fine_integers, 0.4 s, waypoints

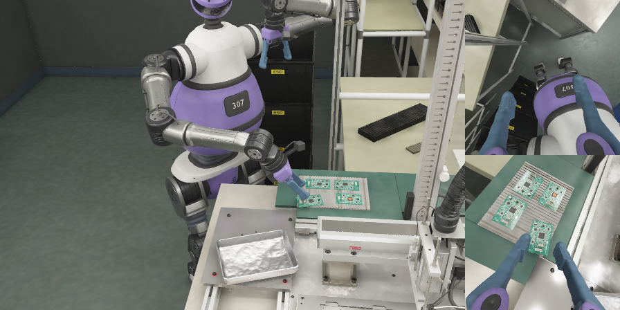R 691 -156 59, 30 50 -81, 86 -52 0, 43. L 297 81 280, 0 0 -100, 0 -100 0, 100. Camera 1568 -983 967, -70 47 -54, 59 81 -6
69144,-15632,5892,-23781,-13376,-7676,4257,29742,8120,28006,31404,16,4,10000

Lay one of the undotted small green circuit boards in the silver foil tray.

69212,-15722,2569,-23780,-13372,-7672,2386,29750,8118,28004,31405,16,3,10000
